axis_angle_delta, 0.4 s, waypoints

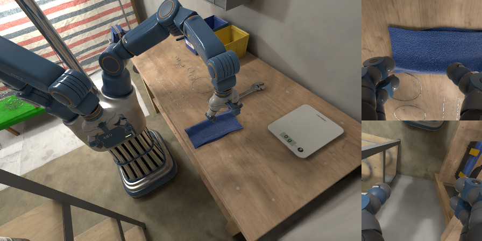R 400 47 168, 1 1 -100, -17 99 0, 79, tips 0 -51 116, 15 51 117, -15 50 118. L 496 445 107, 0 6 -100, -5 -100 -6, 63, tips 0 43 116, 15 -42 117, -15 -42 117. Camera 825 170 642, -58 18 -80, 47 87 -14

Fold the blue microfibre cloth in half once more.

right position: -2.9 -4.7 1.7; rotation: -0.01 0.03 1.00 7.6; gripper: 8.0; thumb: 0.0 0.0 0.0; index: 0.0 0.0 0.0; middle: 0.0 0.0 0.0
left position: -1.4 -3.3 0.4; rotation: -0.63 0.01 -0.78 3.6; gripper: 6.4; thumb: 0.0 0.0 0.0; index: 0.0 0.0 0.0; middle: 0.0 0.0 0.0
